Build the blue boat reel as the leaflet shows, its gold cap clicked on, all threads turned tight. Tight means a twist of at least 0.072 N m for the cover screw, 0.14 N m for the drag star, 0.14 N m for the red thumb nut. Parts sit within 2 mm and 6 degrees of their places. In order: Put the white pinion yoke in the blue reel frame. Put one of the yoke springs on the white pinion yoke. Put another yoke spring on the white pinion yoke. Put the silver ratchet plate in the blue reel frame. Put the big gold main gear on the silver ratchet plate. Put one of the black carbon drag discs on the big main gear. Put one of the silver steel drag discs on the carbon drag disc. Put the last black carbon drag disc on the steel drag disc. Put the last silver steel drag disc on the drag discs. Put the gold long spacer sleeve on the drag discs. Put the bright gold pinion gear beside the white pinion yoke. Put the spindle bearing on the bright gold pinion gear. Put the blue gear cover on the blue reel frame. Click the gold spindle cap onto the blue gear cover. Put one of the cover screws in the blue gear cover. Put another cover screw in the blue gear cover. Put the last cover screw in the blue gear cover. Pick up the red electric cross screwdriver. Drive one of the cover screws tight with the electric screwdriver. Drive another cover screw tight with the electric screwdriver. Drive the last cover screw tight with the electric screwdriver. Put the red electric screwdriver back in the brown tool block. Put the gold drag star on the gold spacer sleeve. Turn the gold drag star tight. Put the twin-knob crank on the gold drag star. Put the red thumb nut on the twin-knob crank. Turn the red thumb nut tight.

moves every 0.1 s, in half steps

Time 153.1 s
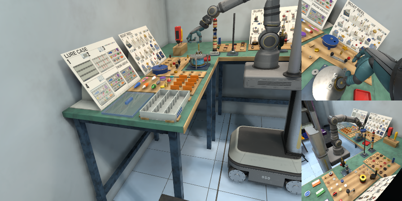C524 R564561603484597479418499557021t514516590i514562591m505537562e665498569

R373554512515560487500
R374570511517562486500
R377580511516562484500
R381584511516562484500
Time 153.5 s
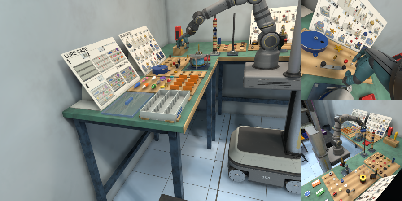C524 R545570605489599491440500580021t514516590i514562591m505537562e643503573

R387584512513560484500
R405578509510550486500
R427566506508536490500
R455546504
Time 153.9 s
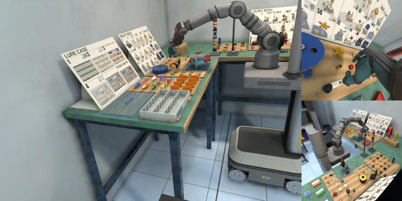C524 R530582608496600499464500593021t514516590i514562591m505537562e620519572

R477526501503510498500
R491510501
hold
hold
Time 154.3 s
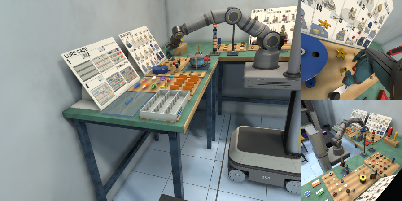C524 R527585608497600500469499595021t514516590i514562591m505537562e616524572

hold
hold
Rt500498503i500503505m500500504
Rt501492511i501511512m499504520
Rt501482514i503520513m499524538
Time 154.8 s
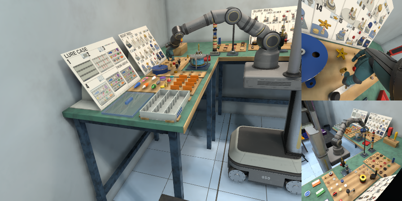C524 R527585608497600500469499595029t514512597i514570600m505537573e616524572

Rt499476510i504522508m498545538
Rt500481504i504513503m499545525
Rt499490500i504504501m502532507
Rt499496499i503502500m502517500
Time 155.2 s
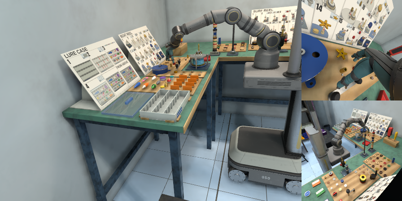C524 R527585608497600500469499595081t514491604i519587605m504584606e616524572

hold
R501500502t499502500i501498500m501497499
R503508501t500508501i500491501m500489500
R503516501t500512501i500489500m500488500
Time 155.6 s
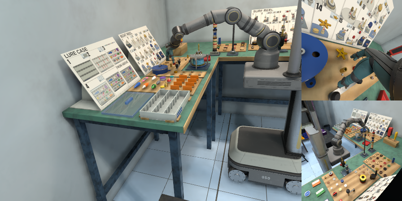C524 R527586608497600500469499595073t513495604i520580607m505582605e616524572

R503526501t500514500m500488500
R503530501t500511500m500488500
R503530501t500511500i501495499m500488500
R502524499t500513500i500490500m500488500
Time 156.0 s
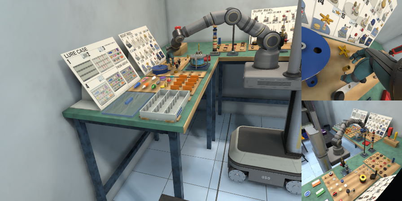C524 R528590608497600500469499595049t513509605i520573605m505568605e616525572

Rt500511500i500488500m500495500
R500508500t500504500i500489500m500495500
Rt500503500i500495500m500496500
Rt500503500i500495500m500495500
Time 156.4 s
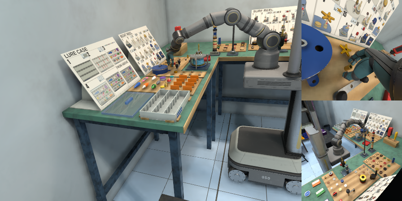C524 R528592607497600500469499595032t513517605i520562606m505561605e615526571

Ri500494500m500495500
Rt500504500m500495500
R501498502t500505500i500494500m500495500
Rt500505500i500494500m500495500
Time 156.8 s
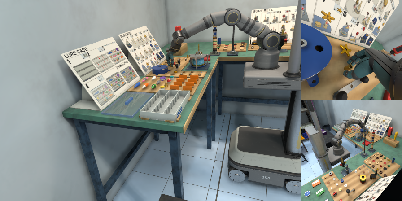C524 R528592607497600500469499595021t513521605i520555606m505555605e615526571

Rt500505500i500494500m500495500
Rt500505500i500494500m500495500
Rt500505500i500494500m500495500
Rt500505500i500494500m500495500
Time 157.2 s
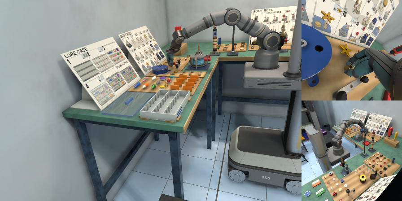C524 R528592607497600500469499595010t513527605i520548606m505549606e615525571

Rt500505500i500494500m500495500
Rt500502499i500498499m500498499
Rt500506498i499497498
Rt501510497i498495498m500497498
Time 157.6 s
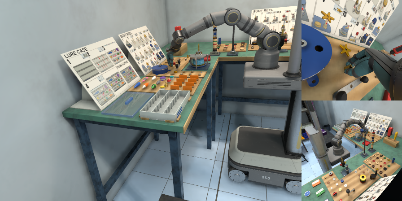C524 R528592607497600500469499595007t513528605i520546606m505548605e615525571

Rt501513496i498494498m500496498
Rm500495498
Ri499493497m500494497
hold
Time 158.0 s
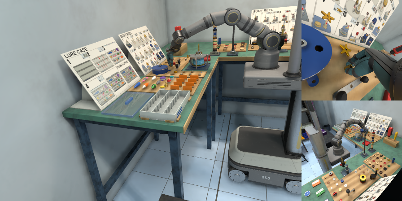C524 R528592607497600500469499595005t512529604i520546606m506548605e615525571

R501494502
R501472502
R506444501500496500500
R519412499500488500500
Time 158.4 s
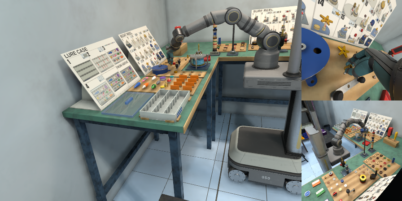C524 R528587607497600500468499595005t512529604i521546605m506548605e616524571

R538392498500474500500
R567392495500462500500
R592402493501450502500
R611416489503444501500t503511496
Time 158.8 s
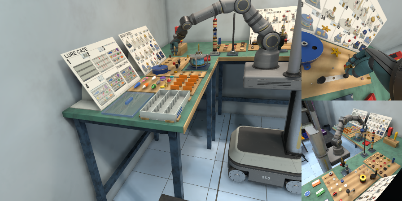C524 R537571606496600500449498586005t512529604i521546605m506548605e628512572

R621424485503440501500
R625432485503440501500
R628434485501440502500
R626438486501442502500
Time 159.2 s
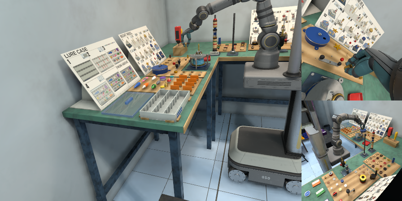C524 R556560603495600500425496566005t514529604i521546605m506547605e652500571

R619444487501444502500
R599464488500456500500
R575486493500468500500
R545500496
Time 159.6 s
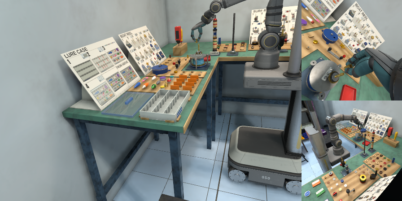C524 R571555601494600500412495547005t514529604i521546605m506547605e671497567

hold
hold
hold
R499500503499500498500
hold
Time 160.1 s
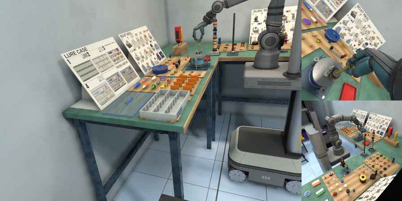C524 R573555601494600500411495545005t514529604i521546605m506547605e674498566

R498500501
hold
R501504502
R502506503
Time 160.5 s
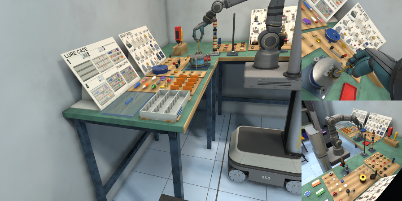C524 R573556601495600499411496545005t514529604i521546605m506547605e674498566

R502508503
R501506502
R500506500
hold
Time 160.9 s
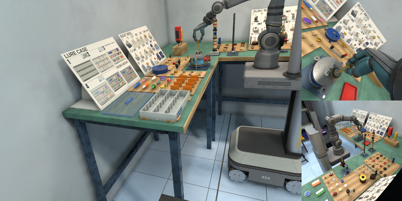C524 R573557601495600499411496545005t514529604i521546605m506547605e674498566

R500504500
R500504500
R499504503
R499504503
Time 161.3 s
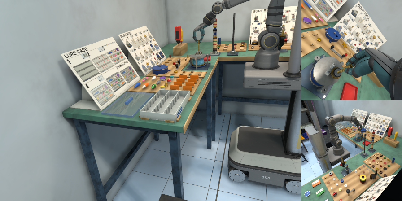C524 R573557601495600499411496545005t514529604i521546605m506547605e674498566

R499506503
hold
R500504500
hold
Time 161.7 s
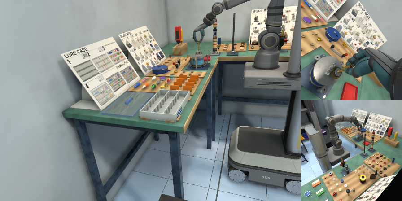C524 R573558601495600499411496545005t514529604i521546605m506547605e674498566

hold
hold
R500522500
R500542500t502509497i498494498m499495498
R498560501t502508498i498495498m499496499
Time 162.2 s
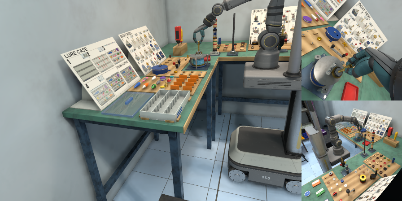C524 R573560601495600499411496545005t514529604i521546605m506547605e673498566

R498560501t501506499i498496499m499497499
R498544501t500502500i500498500m500499500
Rt500500499i501500500m501501500
Rt500499500i501501500m501502500
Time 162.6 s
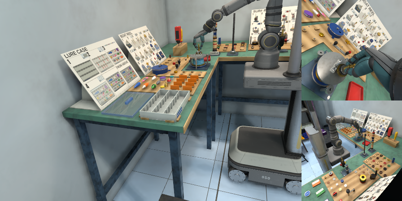C524 R573568601495600499411496545007t513528605i521547606m505547605e671497567

Rt500499499i500502499m501503499
Rt500498500i500503500
Rt500495500i500508500m500507500
Rt500494500i499509500m500507500
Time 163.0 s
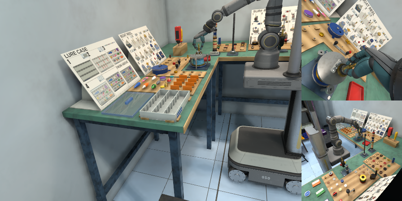C524 R573568601495600499411496545013t513525604i521550606m506551605e671497567

Rt500496500
Rt500499500m499503500
hold
hold
